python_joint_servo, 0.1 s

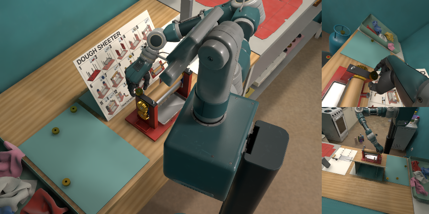R joints 76 89 -101 114 112 -41 -56, 387 -289 190, 0 0 -100, 44 90 0, 23, tips 15 20 124, 15 74 125, 6 44 74, -10 41 66, -21 39 60. Torso joints 843. Base. Camera -39 460 1220, 25 -55 -80, -91 -41 0
arm.servo_j([1.325, 1.554, -1.766, 1.997, 1.946, -0.709, -0.980])
arm.gripper.move(0.023)
arm.move_thumb(0.015, 0.020, 0.124)
arm.move_index(0.015, 0.074, 0.125)
arm.move_middle(0.006, 0.044, 0.074)
arm.move_ring(-0.010, 0.041, 0.066)
arm.move_little(-0.021, 0.039, 0.060)
torso.move(0.843)
base.move(0.000, 0.000, 0.000)

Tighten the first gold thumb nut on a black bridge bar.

arm.servo_j([1.322, 1.553, -1.768, 1.997, 1.946, -0.704, -0.982])
arm.gripper.move(0.024)
arm.move_thumb(0.015, 0.020, 0.125)
arm.move_index(0.015, 0.073, 0.125)
